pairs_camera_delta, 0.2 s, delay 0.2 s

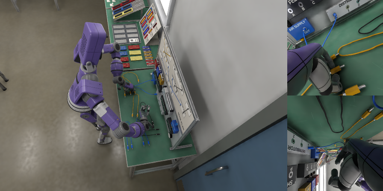R 39 80 1634, 40 -91 13, -49 -9 87, 6, tips 18 32 106, 18 62 107, 6 44 74, -10 41 66. L -134 -27 1858, -1 62 78, -98 16 -14, 9, tips 18 -30 106, 17 -65 108, 6 -43 75, -10 -40 66. Base. Camera 1576, 8 -52 -85

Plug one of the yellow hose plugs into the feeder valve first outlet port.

R: position x=+0 y=+0 z=+0 grip=+1 thumb thumb_x=+0 thumb_y=-1 thumb_z=+0 index index_x=+1 index_y=+1 index_z=+0 middle middle_x=+0 middle_y=+0 middle_z=+1 ring ring_x=+0 ring_y=+0 ring_z=+0 | L: position x=+0 y=+0 z=+1 grip=-9 thumb thumb_x=+0 thumb_y=-5 thumb_z=+0 index index_x=+1 index_y=+10 index_z=+0 middle middle_x=+0 middle_y=+0 middle_z=+0 ring ring_x=+0 ring_y=+0 ring_z=+0 | base forward=+0 left=+0 turn_left=+0.0
